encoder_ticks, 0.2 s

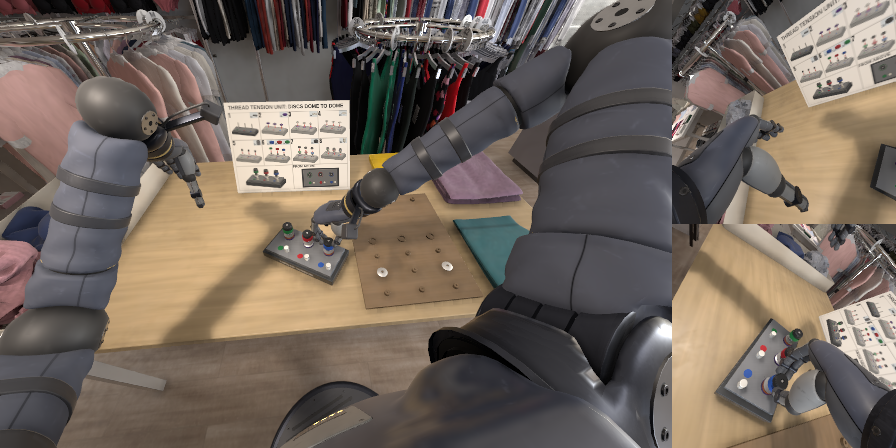R joints -44 134 21 130 49 -20 66, 444 -191 87, 0 -1 -100, 79 61 -1, 18, tips 15 31 124, 23 64 125, 6 63 124, -10 43 56, -22 42 51. L joints 67 6 -38 92 24 -111 41, 609 46 238, 0 0 -100, -100 0 0, 96, tips 15 12 123, 21 -106 124, 4 -106 125, -13 -107 122, -28 -104 102. Torso joints 654. Base. Camera 120 -39 545, 59 -32 -74, -47 -88 0
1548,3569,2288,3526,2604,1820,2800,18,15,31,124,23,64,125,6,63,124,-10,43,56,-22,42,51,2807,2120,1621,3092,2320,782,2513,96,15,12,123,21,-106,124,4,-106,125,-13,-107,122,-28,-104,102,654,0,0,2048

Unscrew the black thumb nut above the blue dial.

1593,3672,2181,3478,2654,2030,2686,3,16,43,121,23,57,123,6,59,123,-10,43,56,-21,41,52,2807,2120,1620,3093,2320,782,2513,96,15,12,123,21,-106,124,4,-106,125,-13,-107,122,-28,-104,102,654,0,0,2048
